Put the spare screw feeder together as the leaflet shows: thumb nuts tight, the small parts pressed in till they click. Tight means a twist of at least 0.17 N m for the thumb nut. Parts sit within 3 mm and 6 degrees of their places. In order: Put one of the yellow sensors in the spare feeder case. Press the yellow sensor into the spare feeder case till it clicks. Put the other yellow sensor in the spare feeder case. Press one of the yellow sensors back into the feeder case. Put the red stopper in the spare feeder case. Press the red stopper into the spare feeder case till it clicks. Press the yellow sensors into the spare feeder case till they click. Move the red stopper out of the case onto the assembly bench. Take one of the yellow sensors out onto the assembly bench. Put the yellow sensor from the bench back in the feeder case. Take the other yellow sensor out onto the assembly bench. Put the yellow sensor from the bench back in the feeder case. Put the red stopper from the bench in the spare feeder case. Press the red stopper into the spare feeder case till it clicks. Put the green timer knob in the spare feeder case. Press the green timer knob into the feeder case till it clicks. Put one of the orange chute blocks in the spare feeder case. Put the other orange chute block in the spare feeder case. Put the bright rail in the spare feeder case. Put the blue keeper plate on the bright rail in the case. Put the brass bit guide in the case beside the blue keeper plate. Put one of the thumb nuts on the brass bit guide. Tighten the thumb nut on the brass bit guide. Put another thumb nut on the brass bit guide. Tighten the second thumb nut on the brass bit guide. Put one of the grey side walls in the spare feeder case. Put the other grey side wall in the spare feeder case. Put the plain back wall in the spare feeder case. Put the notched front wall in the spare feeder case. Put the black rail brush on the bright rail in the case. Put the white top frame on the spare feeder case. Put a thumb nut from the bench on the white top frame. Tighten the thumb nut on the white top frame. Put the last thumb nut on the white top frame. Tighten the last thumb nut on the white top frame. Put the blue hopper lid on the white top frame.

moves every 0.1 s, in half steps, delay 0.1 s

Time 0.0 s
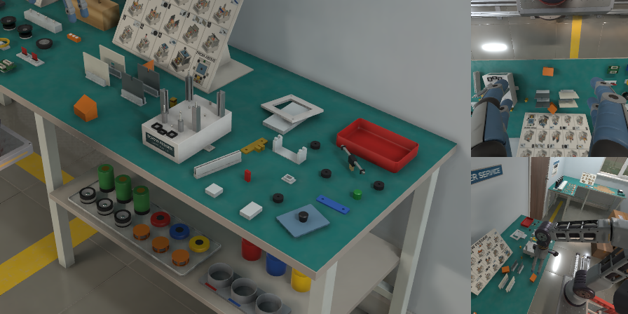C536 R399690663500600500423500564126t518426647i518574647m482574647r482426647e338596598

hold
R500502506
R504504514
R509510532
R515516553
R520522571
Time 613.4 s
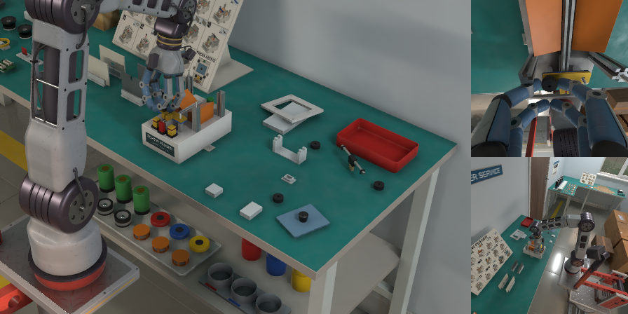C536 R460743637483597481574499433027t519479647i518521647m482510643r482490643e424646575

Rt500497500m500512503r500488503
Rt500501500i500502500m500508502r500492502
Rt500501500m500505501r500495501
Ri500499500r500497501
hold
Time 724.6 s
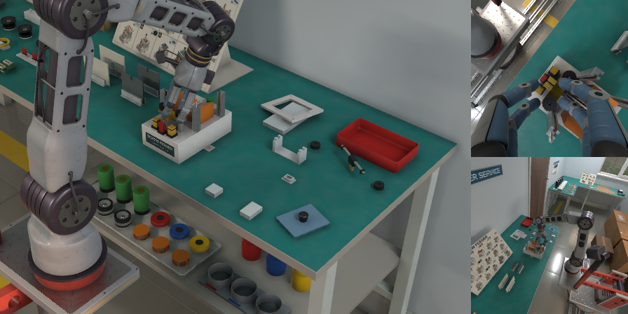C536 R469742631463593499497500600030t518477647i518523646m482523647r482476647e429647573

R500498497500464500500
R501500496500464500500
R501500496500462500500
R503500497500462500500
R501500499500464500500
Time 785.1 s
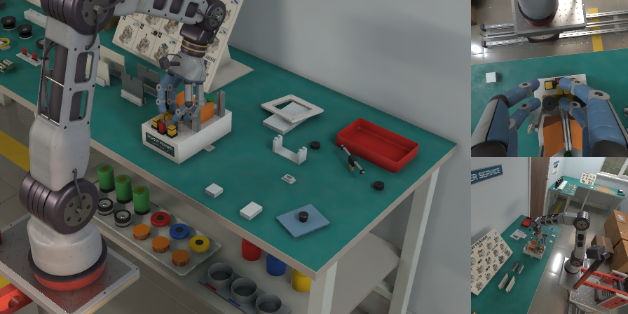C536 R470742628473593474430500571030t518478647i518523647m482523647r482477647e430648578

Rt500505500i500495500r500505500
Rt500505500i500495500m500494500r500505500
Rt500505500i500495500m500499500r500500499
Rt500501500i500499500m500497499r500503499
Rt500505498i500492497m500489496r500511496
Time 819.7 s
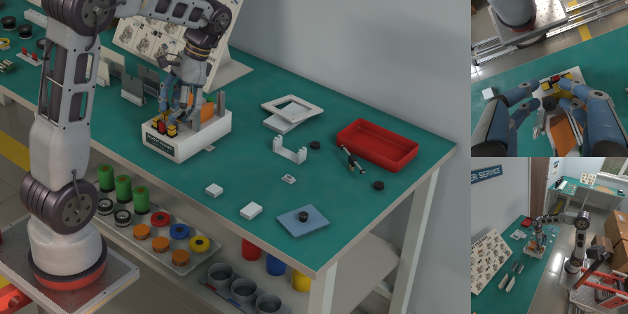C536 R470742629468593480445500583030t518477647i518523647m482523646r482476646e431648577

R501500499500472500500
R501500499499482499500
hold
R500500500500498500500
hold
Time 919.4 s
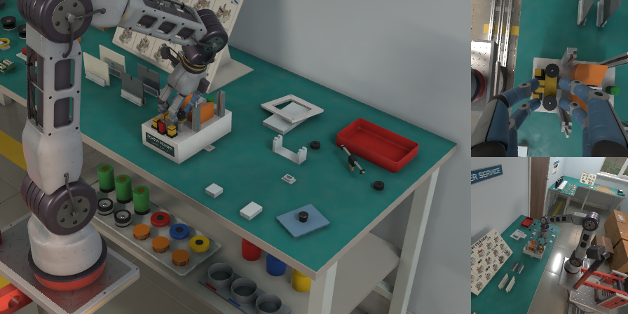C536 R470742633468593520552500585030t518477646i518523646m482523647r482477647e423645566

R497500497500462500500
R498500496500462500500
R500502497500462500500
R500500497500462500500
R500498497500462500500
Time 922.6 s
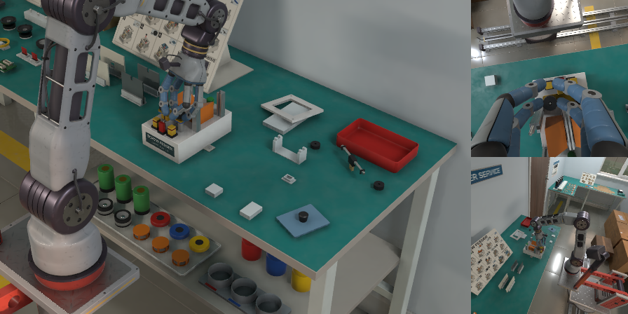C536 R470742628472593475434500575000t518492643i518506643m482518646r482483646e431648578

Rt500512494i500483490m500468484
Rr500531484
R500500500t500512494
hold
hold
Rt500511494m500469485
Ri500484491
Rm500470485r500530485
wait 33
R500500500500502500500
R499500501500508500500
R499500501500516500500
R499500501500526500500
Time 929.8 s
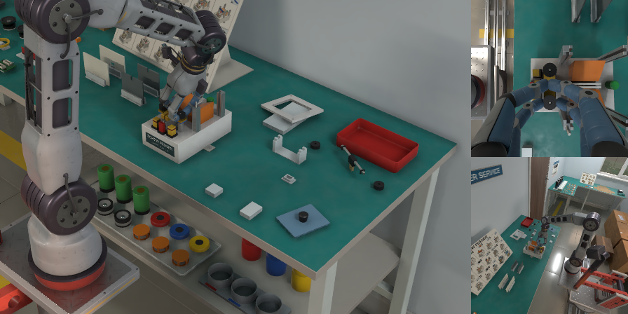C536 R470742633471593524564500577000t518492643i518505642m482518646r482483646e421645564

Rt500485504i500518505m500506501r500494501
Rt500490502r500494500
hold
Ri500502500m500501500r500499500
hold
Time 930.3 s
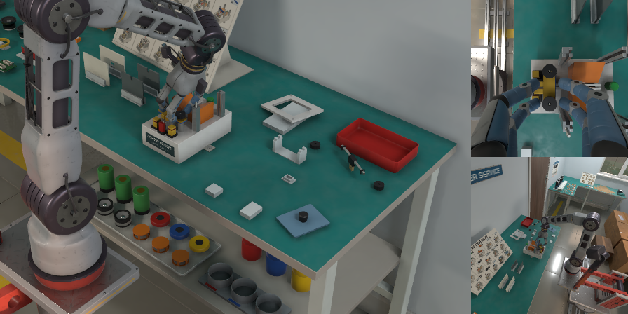C536 R470742633471593524563500577030t518477646i518523647m482523647r482476646e421645564

hold
R500500500500494500500r500501500
R500500500500488500500
R500500497500478500500
R500500497500470500500
R500500497500464500500
R497500497500462500500
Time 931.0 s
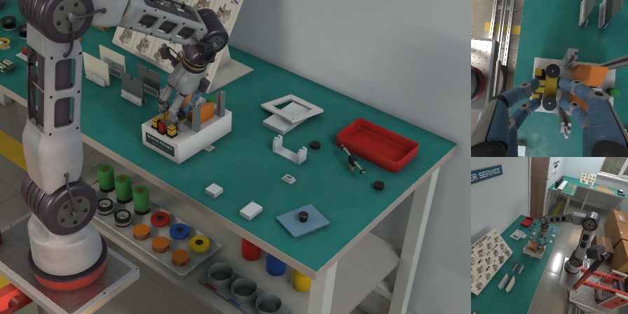C536 R470742633467593519550500587030t518477646i518523646m482523647r482477646e424645567

R497500497500462500500
R498502496500462500500
R500500494500462500500
R501498496500462500500
R500500497500460500500
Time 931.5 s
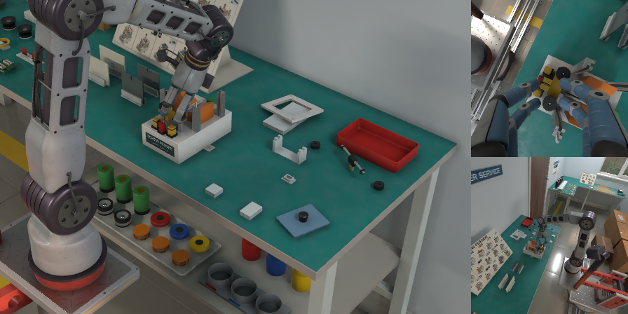C536 R469742631463593507519500598030t518477646i518523646m482523647r482477646e427646570

R500502497500460500500
R501500496500462500500
R501500496500462500500
R500500497500462500500
R500500497500460500500
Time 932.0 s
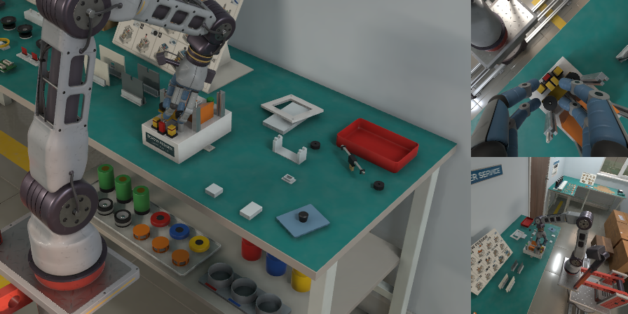C536 R469742630463593495485499599030t518477646i518523646m482523647r482477646e430647574

R500500497499462501500
R501500496500462500500
R503500497500462500500
R503500497500462500500
R501502499499462499500
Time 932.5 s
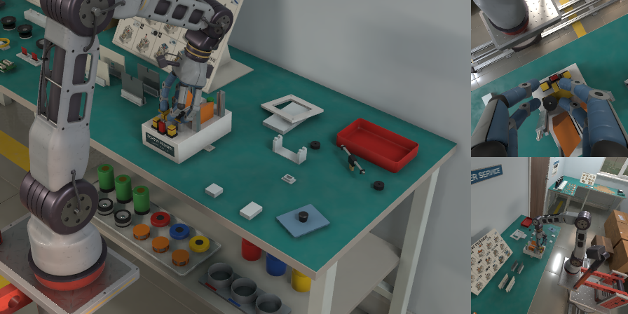C536 R470742629467593483453499588030t518477646i518523646m482523647r482477646e431648577

R500502497499464499500
R500502497500472500500
R501502499500482500500
hold
hold
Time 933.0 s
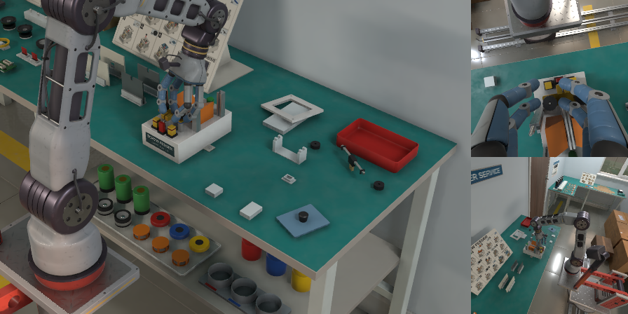C536 R470742628472593476434500575030t518477646i518523646m482523646r482477646e431648578

hold
Rt500503500i500497500m500497500r500503500
Rt500506500i500493500m500494500r500507500
Rt500504500i500495500m500491500
Rt500504500i500495500m500496500
Rt500504500i500495500m500501500r500499500
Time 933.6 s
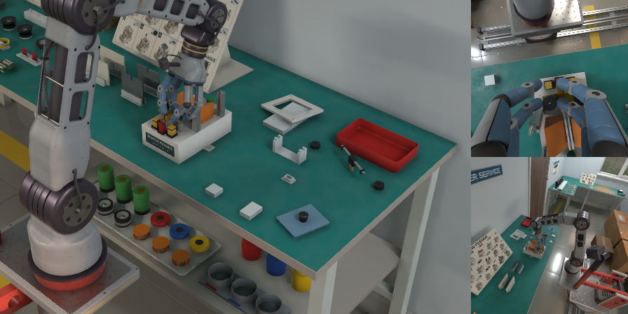C536 R470742629472593476433500575020t518482646i518518647m482519647r482481647e431648578

Rt500504500r500500499
Rt500502499i500496498m500494498r500507498
Rt500507496i500488494m500484495r500517494
Rt500514492i500478488m500473488r500527488
Rt500517491i500475486m500468484r500532483
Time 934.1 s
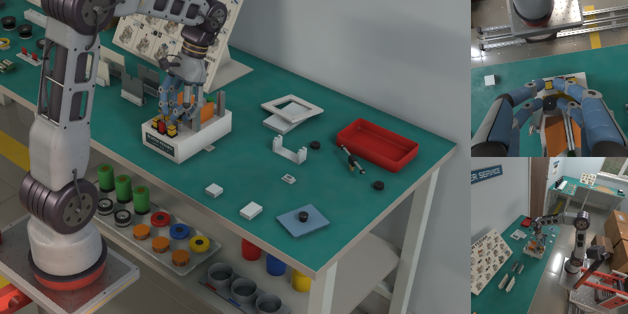C536 R470742628472593476434500575002t518490644i518507643m482518646r482483646e431648578

Rt500512494i500482490m500468484
Ri500484491
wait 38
R500500500500502500500
R500500500500506500500
R499500501500516500500
R497500503500526500500
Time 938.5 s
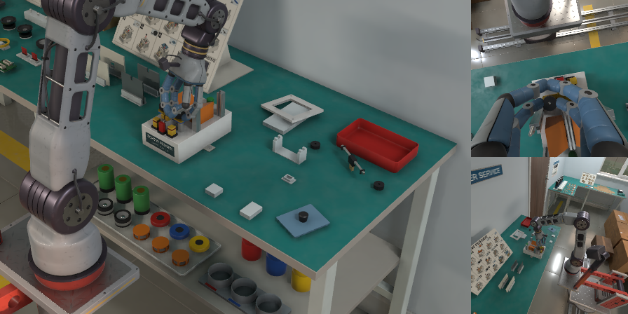C536 R470742629471593477437500578000t518492642i518503641m482517646r482483646e431648578

R497500503500534500500
R499500501499538501500
R499500501499540501500
R500500503500540500500r500531484
R499502504501540499500
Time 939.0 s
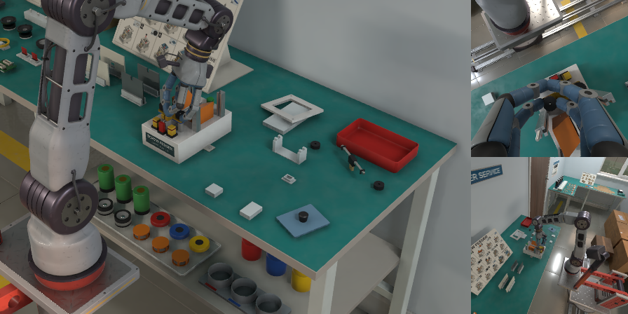C536 R469742629465593486464500593000t518492642i518503641m482518646r482483646e431647576

R500502506500540500500
R503500505500540500500
R505500507499540499500
R503500505500540497500
R500500506500540500500
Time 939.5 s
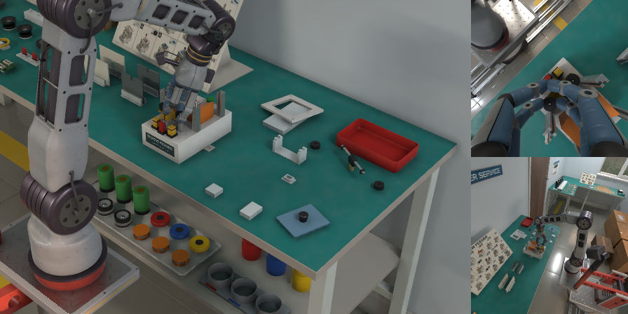C536 R469742631462593498497500600000t518492642i518503641m482517646r482483646e429647572

R500500506500540500500
R502500504500540500500
R502500504501540499500
R502502504501540499500
R500502503500540500500
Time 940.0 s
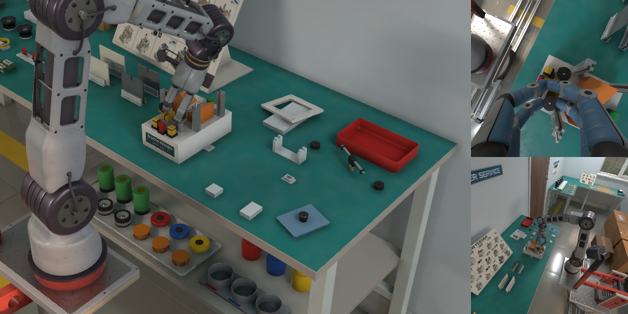C536 R469742632464593511530500595000t518492642i518503641m482517646r482483646e426646569

R500500503500540500500
R501500501500540500500
R503500503500538500500
R503500503500532500500
R499500504500524500500
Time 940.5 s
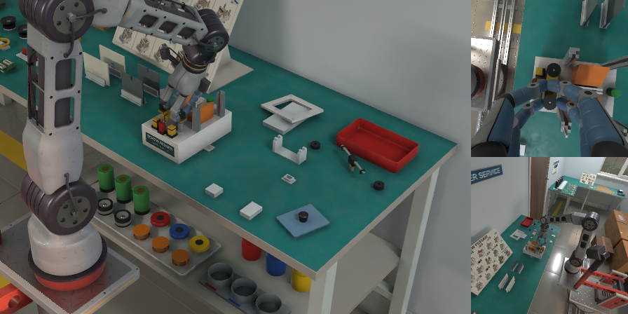C536 R470742633470593522558500581000t518492642i518503641m482517646r482484645e422645565

R497500503500514500500
hold
R496500502501502501500
hold
hold
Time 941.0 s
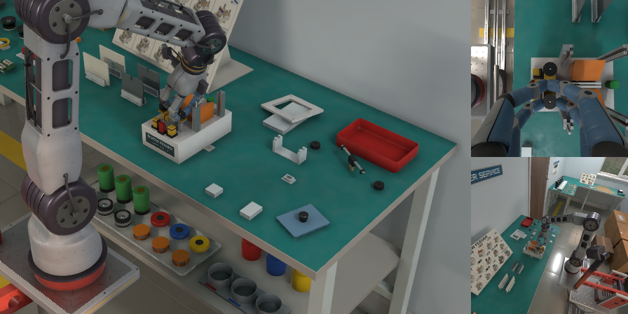C536 R471742633471593524563500578000t518492642i518503641m482517646r482484645e421645564

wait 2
Rt500510495i500486492m500470485r500528486
Rt500501499i500498499m500482492r500516494
Rt500490503i500513504m500498499r500501500
Rt500485504i500520505m500505500r500493501
Ri500518505m500505500r500493501
Rm500505500r500493501
Rm500503500r500497500
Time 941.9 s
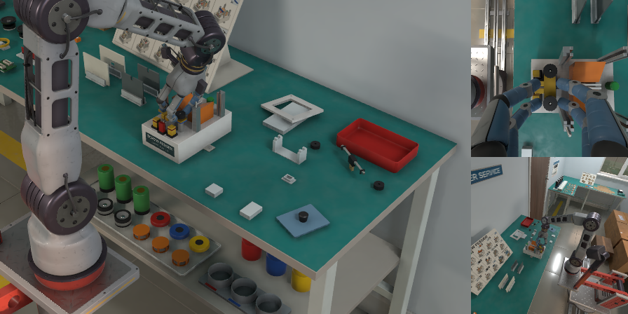C536 R470742633471593524563500577028t518478646i518522646m482523647r482477646e421645564

Rm500501500r500499500
Rm500499500r500501500
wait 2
R500500500500496500500
R500500500500490500500
R500500500500480500500
R499500499500472500500
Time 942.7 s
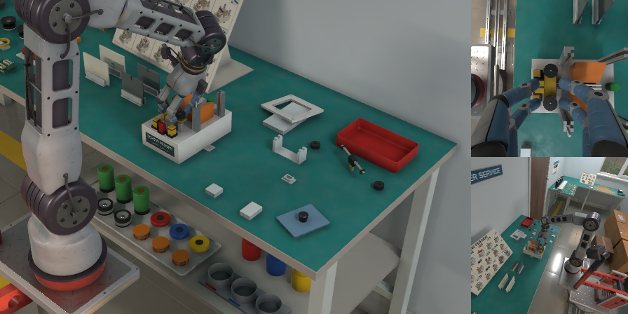C536 R470742633470593523560500580030t518477647i518523647m482523647r482477646e422645565

R499500499500466500500
R498500496500464500500
R500500497500464500500
R500500497500464500500
R500502497500464500500
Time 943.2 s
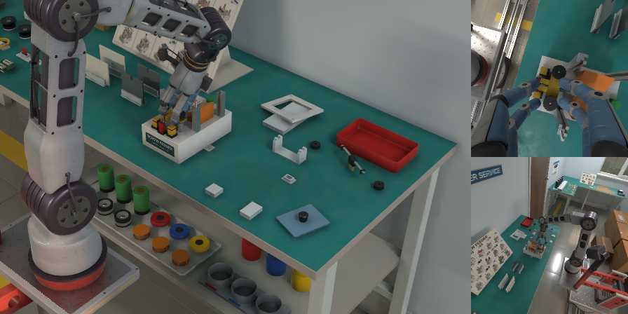C536 R469742632465593513534500594030t518477647i518523647m482523647r482477646e426646569

R499500499500464500500
R499500499500464500500
R500500497500464500500
R501500496500464500500
R503500497500464500500
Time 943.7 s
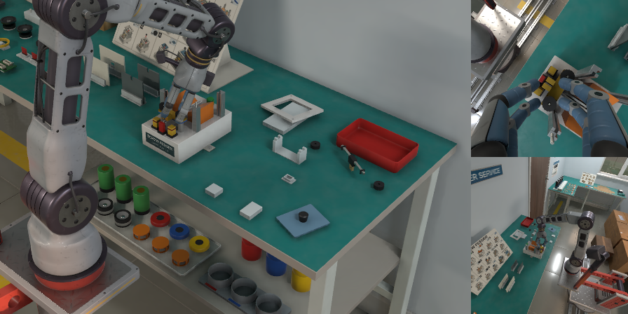C536 R469742631462593502503499600030t518477647i518523647m482523647r482477646e429646572

R500502497499464499500
R500502497500468500500
R500500497500476500500
R501500499500484500500
hold
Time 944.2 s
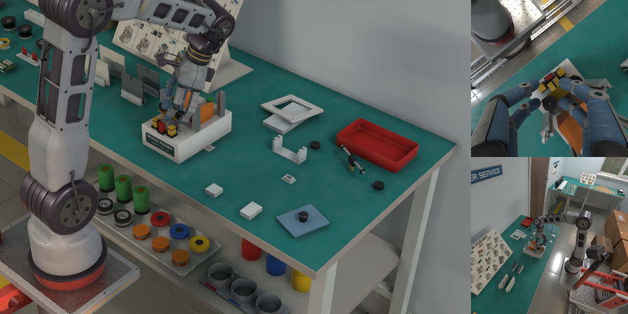C536 R469742630463593492477499597030t518477647i518523647m482523647r482477646e430647574

hold
hold
Rt500503500i500496500m500497500r500503500
Rt500507500i500493500m500493500r500507500
Rt500510500i500490500m500490500r500510500
Rt500505500i500495500m500495500r500505500
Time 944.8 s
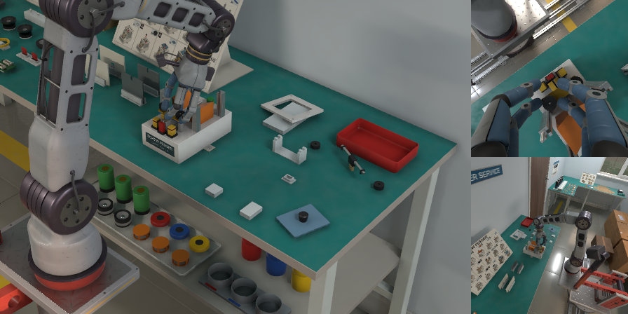C536 R470742630464593491475499597018t518483647i518517647m482519647r482481647e430647574

R499502499499498501500t500504500i500495500m500494500r500500499
R499502499t500503499i500496499m500493498r500507498
Rt500511495i500484493m500481492r500519492
Rt500518490i500473485m500469484r500532485
Rt500519490i500472483m500465481r500536481
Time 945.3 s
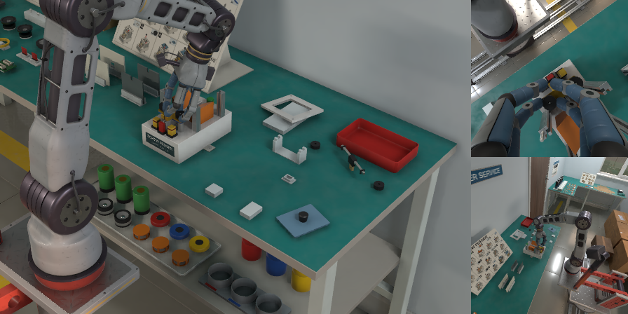C536 R470742630464593491474500597000t518493643i518504643m482517646r482482647e430647575

Rt500515492i500479487m500466482r500534482
Ri500479487r500534481
Rm500467482r500534482
Rt500514492i500480488m500467483
Rr500533482
Rm500468483r500533483
hold
Rt500514493
hold
hold
Ri500481488
Rt500513493i500481489m500469484r500532484
Rt500512493i500482489m500470485r500531484
Ri500483490r500531485
Rr500530485
hold
Ri500482489r500531484
Rm500469485
Rt500513493m500469484r500532484
hold
hold
hold
hold
Rm500469485r500531484
hold
Rt500512493
hold
hold
Rt500513493m500469484r500532484
Ri500481489m500468484r500533483
Ri500480488m500468483
hold
hold
Rm500468484
hold
hold
Ri500481489
hold
Rr500532483
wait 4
R499502499500506500500
R497502500500512500500
R499502501500518500500
R499502501500520500500i500481488
R499502501500520500500m500468483r500532483
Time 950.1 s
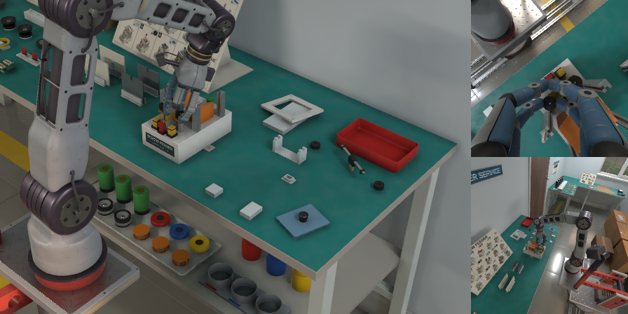C536 R469742630463593494483500598000t518494643i518504642m482517646r482483646e430647574

R497500503499516501500
R499500501499510501500t500514493i500480488m500467483
Rt500514492m500467482r500532483
hold
hold
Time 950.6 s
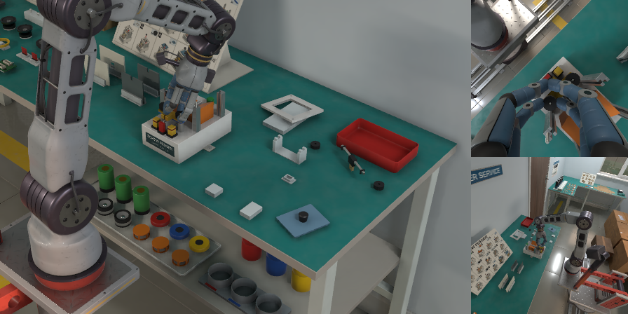C536 R469742630463593497491500600000t518494643i518504642m482517646r482484646e430647573

R499500501500506500500m500467483r500532484
R499500501500512500500
R499500501500520500500
R500500503500524500500
R500500503500522500500
R499500501500518500500
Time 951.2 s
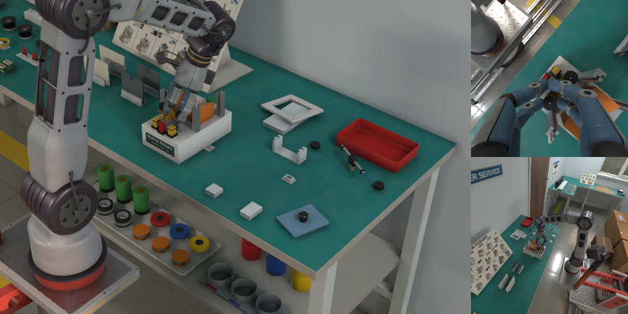C536 R470742631463593501503500600000t518494643i518504642m482518647r482484646e429646572

Rt500513493
Ri500481488
R496500502r500531484
Ri500481489
Rm500468483
R496500502501504501500
R496500502501508501500
R495500503501516501500
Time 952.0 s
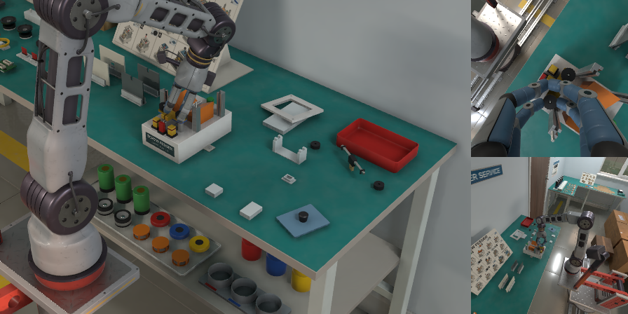C536 R470742631463593504510500600000t518494643i518504642m482517647r482484646e428646571

R495500503500522500500
R495500503500522500500
R495500503499518501500
R495500503500514503500
hold
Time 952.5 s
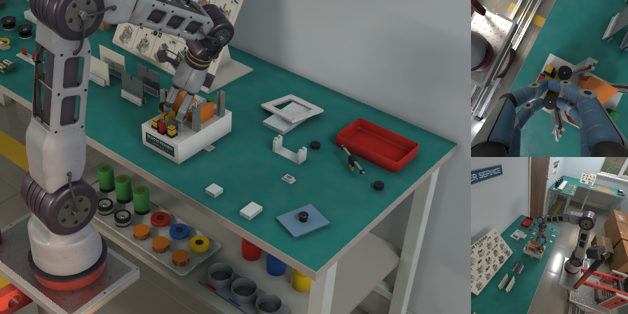C536 R470742632464593509524500597000t518494643i518504642m482517647r482484646e427646569

R499500501
hold
hold
R497500503500506500500
R497500503500510500500
R499500501500518500500
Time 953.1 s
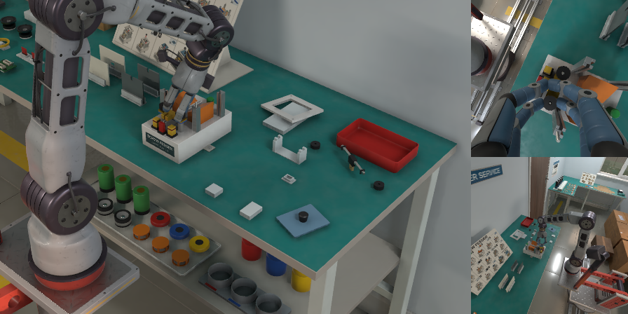C536 R469742632464593510528500596000t518494643i518504642m482517647r482484646e426646569

R500500503500522500500
R500500503500520500500
R500500503500516500500
hold
hold
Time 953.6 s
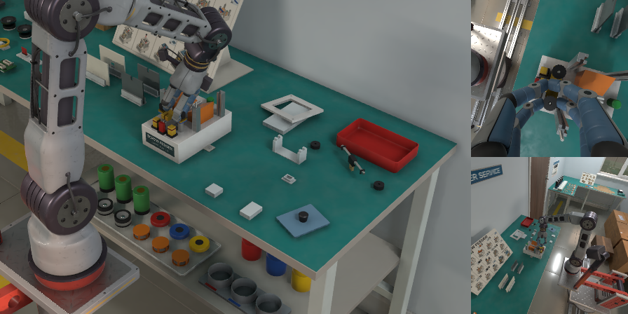C536 R470742632466593515541500591000t518494643i518504642m482518647r482484646e425645567

hold
R499500501500508500500
R500500503500514500500
R500500503500520500500
R500498503500522500500
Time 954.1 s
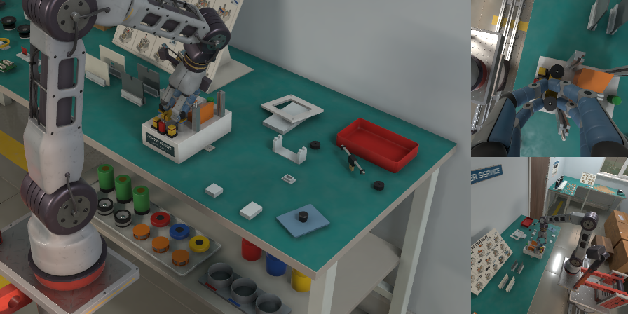C536 R470742633467593517548500588000t518494643i518504642m482518647r482484646e424645567

R500498503501522499500m500467483
R500500503501518499500
hold
hold
R501500501m500467483
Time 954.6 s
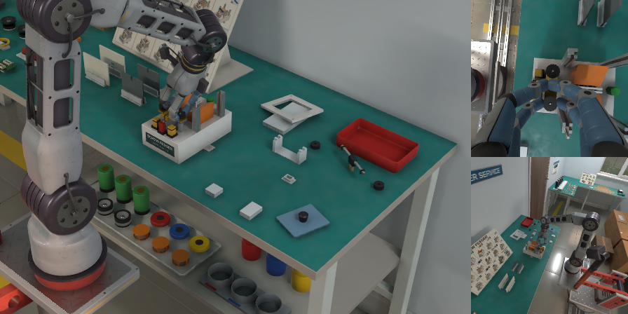C536 R470742633469593521557500582000t518494643i518504642m482518647r482484646e422645565

hold
hold
hold
R501500501500502500500
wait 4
Rr500531485
hold
hold
Rm500468483
hold
Ri500482489
hold
hold
hold
Rt500512494i500483490m500469484r500530485
Rt500504498i500493496m500479491r500520492
Rt500491502i500509502m500495497r500504498
Rt500484503i500518504m500505500r500494501
Ri500518504m500505500r500494501
Rm500505500r500494501
Rm500503500r500497500
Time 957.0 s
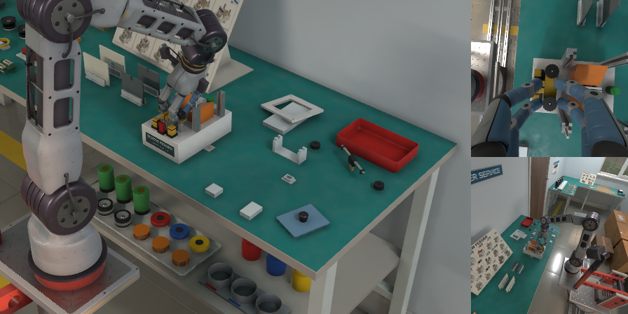C536 R470742633470593522558500582025t518479646i518520646m482522647r482478647e422645565

Rm500501500r500499500
hold
Rm500499500r500501500
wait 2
R501490499
R501476499
R497454503498500496500
